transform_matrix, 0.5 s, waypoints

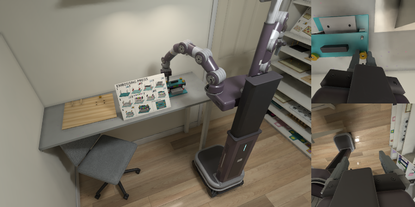R 229 -469 328, 0 -1 -100, 0 -100 1, 94. L 519 372 116, 1 1 -100, 24 97 1, 23. Base. Camera -843 909 1094, 73 -23 -65, -34 -94 -5
right matrix: 1.000 0.001 -0.001 0.229 0.001 -1.000 -0.005 -0.469 -0.001 0.005 -1.000 0.328; gripper: 0.094
left matrix: -0.970 0.244 0.010 0.519 0.244 0.970 0.007 0.372 -0.008 0.009 -1.000 0.116; gripper: 0.023
base: 0.000 0.000 0.000

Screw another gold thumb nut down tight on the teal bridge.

right matrix: 1.000 0.001 -0.001 0.229 0.001 -1.000 -0.001 -0.469 -0.001 0.001 -1.000 0.329
left matrix: -0.316 0.949 0.003 0.518 0.949 0.316 0.012 0.372 0.011 0.007 -1.000 0.115; gripper: 0.021
base: 0.000 -0.001 0.000
